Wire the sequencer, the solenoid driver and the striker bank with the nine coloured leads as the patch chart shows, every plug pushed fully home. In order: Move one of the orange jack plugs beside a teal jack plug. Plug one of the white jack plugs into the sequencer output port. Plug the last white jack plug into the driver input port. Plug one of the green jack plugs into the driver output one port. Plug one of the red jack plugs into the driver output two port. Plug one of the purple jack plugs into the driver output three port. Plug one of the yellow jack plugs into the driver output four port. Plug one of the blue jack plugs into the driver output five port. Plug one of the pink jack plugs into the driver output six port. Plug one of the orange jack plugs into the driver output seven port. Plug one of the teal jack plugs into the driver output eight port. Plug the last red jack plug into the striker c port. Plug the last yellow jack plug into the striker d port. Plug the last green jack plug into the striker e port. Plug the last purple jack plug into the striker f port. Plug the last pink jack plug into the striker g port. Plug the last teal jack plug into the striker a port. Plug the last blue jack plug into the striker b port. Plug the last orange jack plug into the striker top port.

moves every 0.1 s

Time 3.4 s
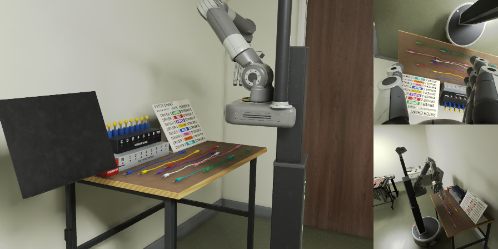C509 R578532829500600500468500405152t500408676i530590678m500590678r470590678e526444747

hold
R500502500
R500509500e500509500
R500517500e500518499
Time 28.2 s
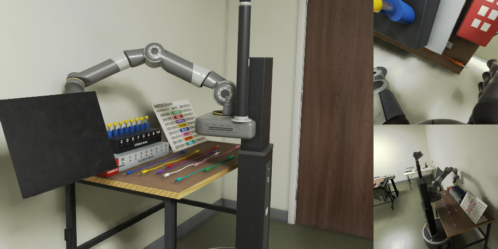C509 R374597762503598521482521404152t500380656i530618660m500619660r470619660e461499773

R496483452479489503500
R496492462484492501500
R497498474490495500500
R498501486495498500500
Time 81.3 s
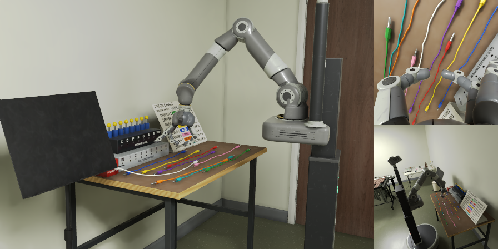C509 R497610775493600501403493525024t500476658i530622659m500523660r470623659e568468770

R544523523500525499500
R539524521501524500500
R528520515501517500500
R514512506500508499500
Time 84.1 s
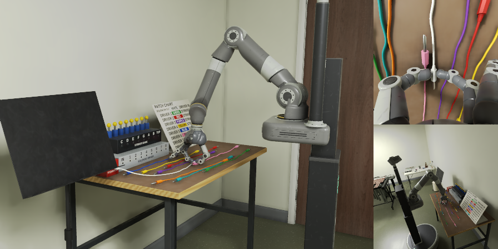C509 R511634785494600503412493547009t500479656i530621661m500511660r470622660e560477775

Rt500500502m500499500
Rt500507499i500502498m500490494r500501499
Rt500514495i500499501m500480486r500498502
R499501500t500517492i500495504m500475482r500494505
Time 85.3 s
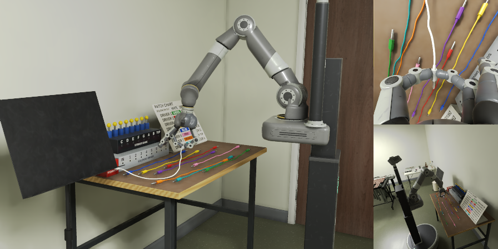C509 R495608764487599502402487517005t500481657i530603672m500510661r470603673e568465764

R466471462500477506500i500495503
R464474462499477507500
R464478463499477507500
R464481464498477507500
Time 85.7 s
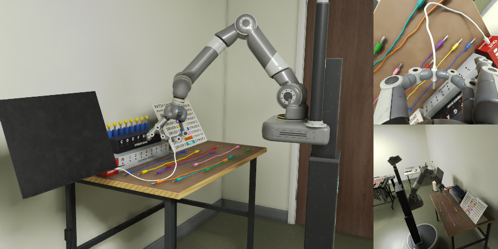C509 R479597747478597495404477482005t500481657i530599675m500510661r470603673e568464763

R464485466497477507500
R465490470497477507500
R466496475497476507500e483523523
R468501478496476507500
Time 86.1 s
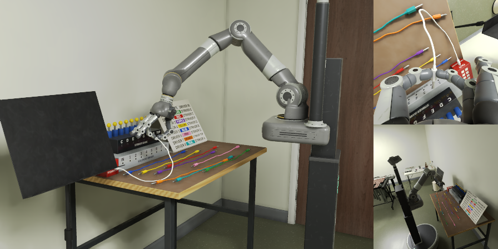C509 R463593733473595482420467450005t500481657i530599675m500510661r470603673e562471769

R471507484495477506500
R474513488494477506500
R476520493494477506500
R477526498493478506500
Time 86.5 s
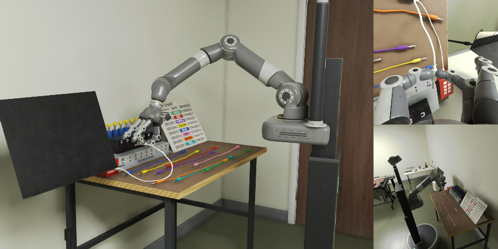C509 R452599728474590465445457428005t500481657i530599675m500510661r470603673e553488781

R478537505492484507500
R479546513491491507500
R481548517491497506500
R483545520493500505500
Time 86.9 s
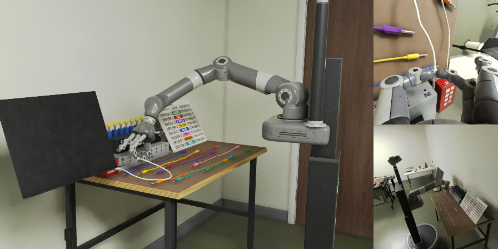C509 R443618733472583451459444428005t500481657i530599675m500510661r470603673e546514793

R487532516
R491518511
R495507505
hold
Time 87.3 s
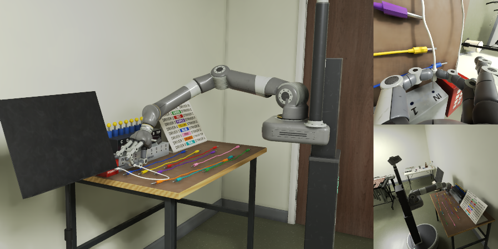C509 R439626737471581450459442429005t500481657i530599675m500510661r470603673e545525795

hold
hold
R498500502
R496500504
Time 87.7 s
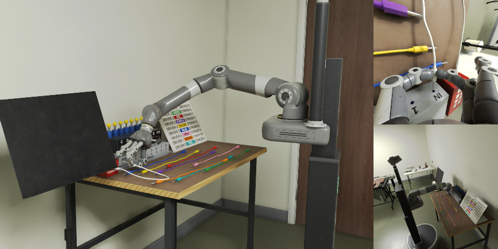C509 R439626738471582450459442429005t500481657i530599675m500510661r470603673e545525795

R494500505
R492499505
R490499505
R489499506
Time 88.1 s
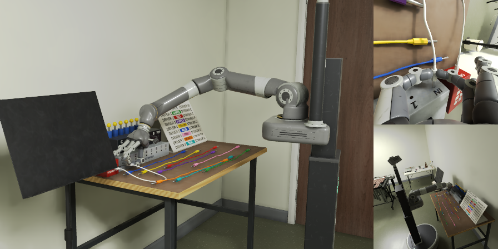C509 R435625740471582450459442429005t500481657i530599675m500510661r470603673e543527793

R490500508
R490500508
R489500508
R488499509
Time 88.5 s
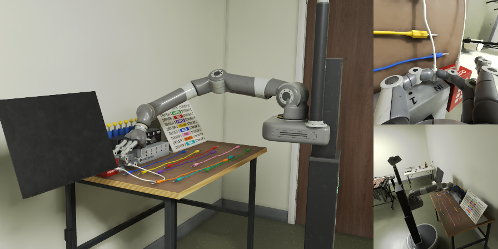C509 R432625741472582450459442429005t500482657i530599675m500510661r470603673e541530791

R488499509
R490500507
hold
hold
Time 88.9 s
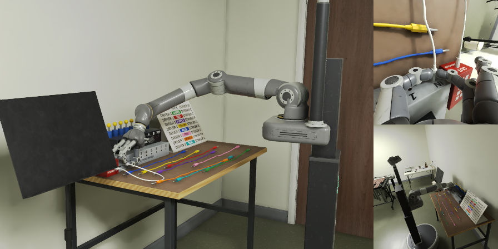C509 R430625743471582450459442429005t500482657i530599675m500510661r470603673e540532790

hold
R498499503t500509495m500484490r500503498
R501498500500500501500t500499500m500499500r500501500
R502498499t500498500m500501500
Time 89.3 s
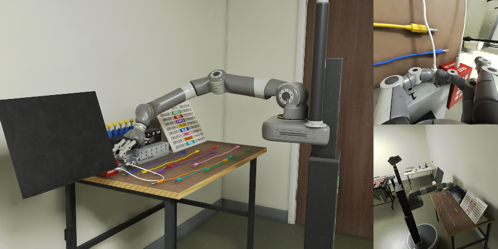C509 R430625743470581450459442429006t500481658i530599675m500510661r470603674e541531791

Rt500497500m500503500
Rt500496500m500504500
R501499501t500493500i500507496m500511499r500506496
R504492505i500514491m500511499r500513491
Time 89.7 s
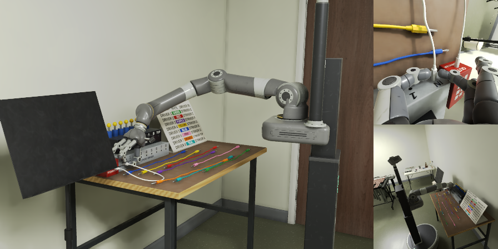C509 R431624743471581450459442430018t500476658i530602673m500517661r470606671e541530791

R509485509t500498500i500519487r500516488
R523481516i500517487r500514489
R536480522501502499500i500512490m500501500r500510492e530470528
R544482528502505498500i500507494r500506495e537463528
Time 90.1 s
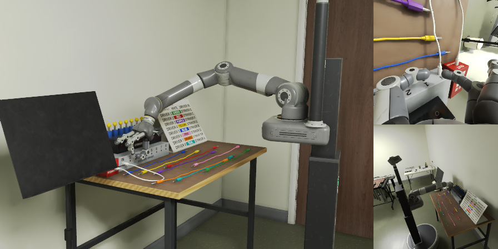C509 R442616751469582452457443430025t500475657i530621659m500523660r470623659e550520799

R548485531503508497500i500504497e539459523
R549489532504512495500r500501499e539456515
R549490532504514495500i500501499
R549492532503515495500
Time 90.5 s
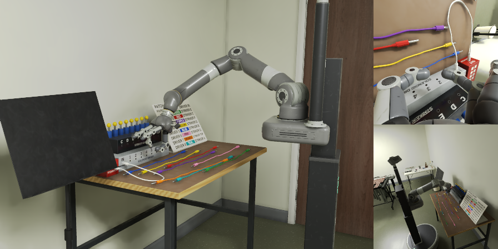C509 R464611765466586463441449437025t500475658i530624657m500523660r470623659e567501807

R548493533503515495500
R548494533503514495500
R548494532503514495500
R548495533503514495500
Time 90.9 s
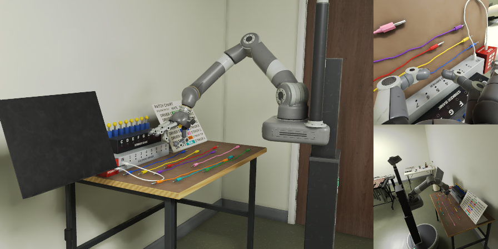C509 R485609780464590475425456450025t500475658i530624657m500523660r470623659e583484805

R547496533502513495500
R547497533502513495500
R548497534502514495500
R548498533501513495500
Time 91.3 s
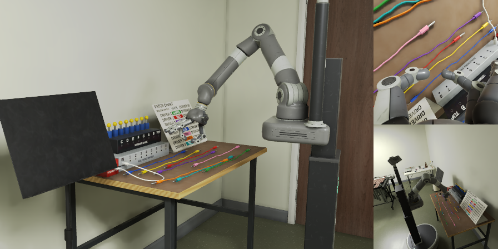C509 R506607795465593485414462466025t500475658i530624657m500523660r470623659e597473801

R548499533501513495500
R548500534501513495500
R547501533501514495500
R547502533501514495500
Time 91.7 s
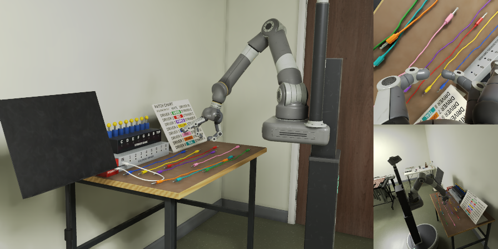C509 R528607810469595493406469485025t500475658i530624657m500523660r470623659e609467797

R548502533501514495500
R548503533501514494500
R548505533501514494500
R546506534500515494500
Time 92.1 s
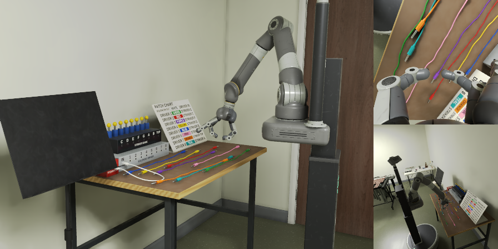C509 R549609825476597500403476506025t500475658i530624657m500523660r470623659e616464794

R547506534500516494500
R547508533500516494500
R547509532499517494500
R546511533499519494500e505506508
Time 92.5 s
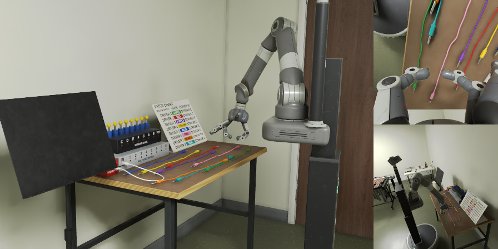C509 R570613840484599503406484531025t500475658i530624657m500523660r470623659e620464795

R546513533499520493500e502508511
R543514530498518494500
R537514526498516495500
R525511518500510497500
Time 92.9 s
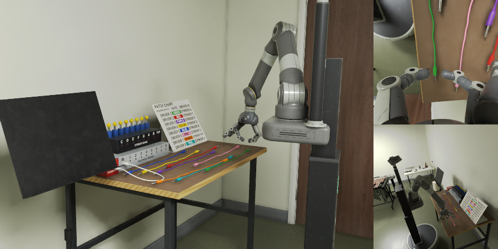C509 R588619853493600503417492555025t500475658i530624657m500523660r470623659e623469801

R510507508501503498500
R502503502
R500501500
R500500500500500500500
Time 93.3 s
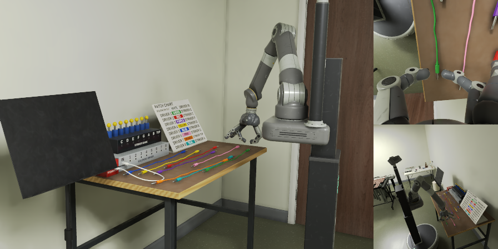C509 R590620854494600504417493556025t500475658i530624657m500523660r470623659e622470803

hold
R499501500
R500506505500498500500
R501512510500496500500
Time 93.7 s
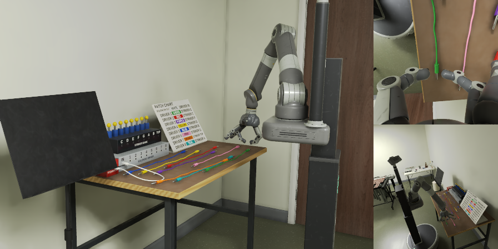C509 R590622856494600504416493554025t500475658i530624657m500523660r470623659e623471804

R502519510500495500500
R501525506500496500500
R500523502
R500517500t500504500m500495499
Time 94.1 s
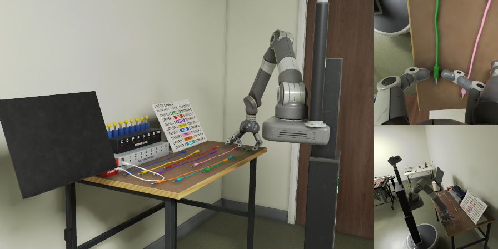C509 R590631858494600503414493551025t500475658i530624657m500523660r470623659e622479811

R500511500t500505500
R500508499m500495500
Rt500504500m500495500
Rm500495500
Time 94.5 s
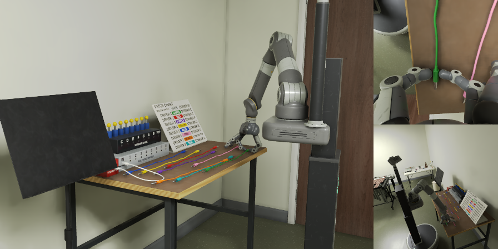C509 R590634858494600503414493551013t500480657i530624657m500516660r470623659e621481812

Rt500502501m500495500
Rt500503501m500495500
Rt500499501m500499500
R499500500t500505497i500498502m500490494r500499500
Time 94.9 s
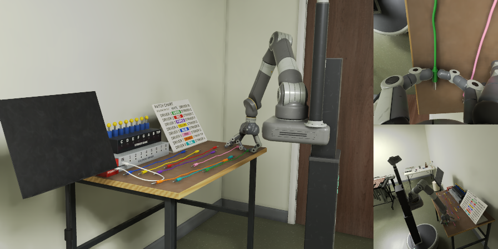C509 R590634858494600503414493551009t500481657i530624657m500514661r470623659e621481812

R499491500t500511493i500495504m500480486r500496503
R500480500t500516490i500493506m500474481r500493506
R501473500t500515491i500492506m500476484r500494505
R500474499t500516491i500492506m500475484r500495504
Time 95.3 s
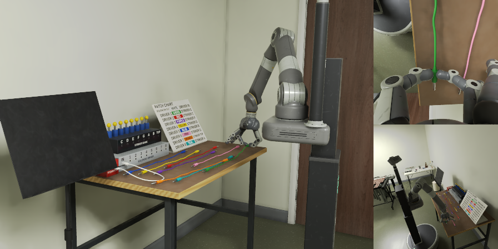C509 R590625858494600504414493550005t500483656i530617663m500511658r470614666e623476808

R500484500i500492506r500495503
Rt500516491i500492505r500496503
Ri500492505r500498501
Ri500492505r500501499
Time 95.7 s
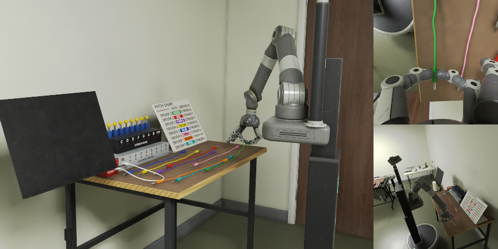C509 R590623858494600503414493551005t500483656i530607669m500511659r470607671e623473806

R499497500i500492504
R499484500i500492504r500497502
R498468499i500493504r500495503
R494453498
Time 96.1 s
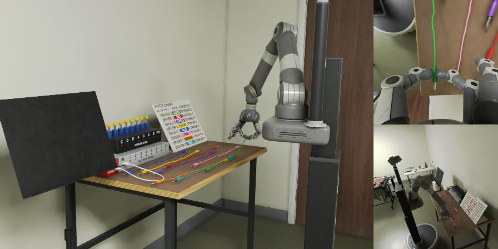C509 R589613858494600504414493551005t500483656i530598674m500511659r470604672e624469801

R490443497500499500500i500495503r500498501
R489439496500498500500r500499501
R487439495499495500500
R486440494499490501500e503482468
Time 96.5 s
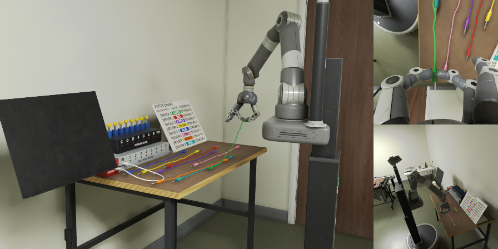C509 R584586856493600504411492545005t500483656i530595676m500511659r470603673e624458785

R484441494500486502500r500504498
R484441494500483502500
R483441493500481502500
R483442493499481502500
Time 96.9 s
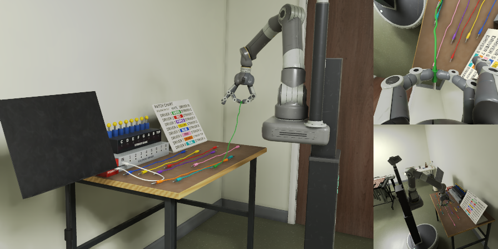C509 R577560853489599503403489520005t500483656i530594676m500511659r470605672e624451771

R482442492499481502500
R482443492499480503500
R482444492499479503500
R483447493499478503500
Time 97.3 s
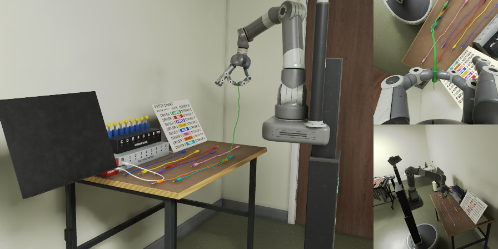C509 R569535849485599499402485489005t500483656i530594676m500511659r470606672e622448763

R484451495499478503500e502501503
R486455496498477502500
R489459499498477502500
R492464503498482502500
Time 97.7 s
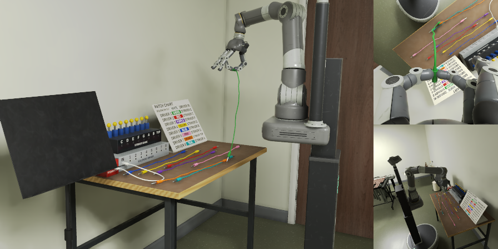C509 R563516848483598493411481458005t500483656i530594676m500511659r470606672e622449765

R495470507498488502500
R496482506
R493493500499498500500
R484499488
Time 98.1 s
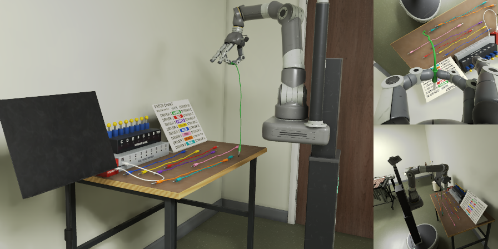C509 R561509848482598490415480451005t500483657i530594677m500511659r470606672e622451770

R476502479
R473503475
R473504475
R472505476
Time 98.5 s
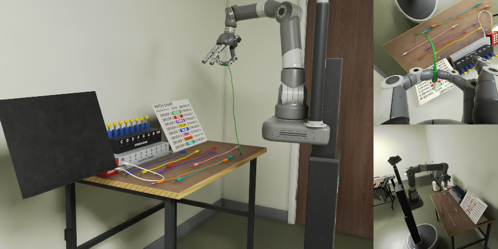C509 R549511837483598490415480451005t500483656i530594677m500511659r470606672e619449765

R472506476
R471507476
R471508476
R470509476
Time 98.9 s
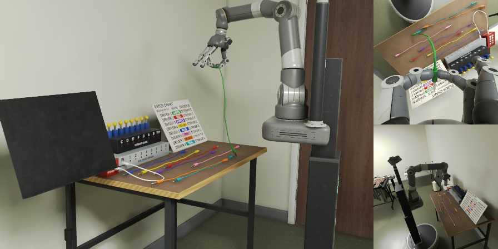C509 R536514827483598490415480451005t500483656i530594677m500511659r470606672e616448762

R470511475e497500501
R469512475500499501500
R468514476499499502500
R466515475499498502500
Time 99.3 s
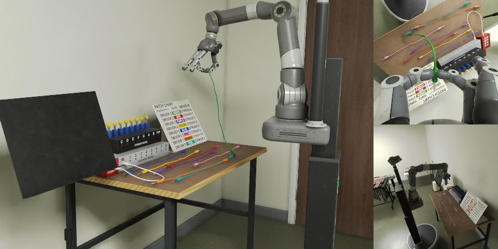C509 R522520816482598489416479450005t500483657i530594677m500511659r470606672e614449764

R466517474499498502500
R465519473499497503500
R464521472499497503500
R463523472499496503500
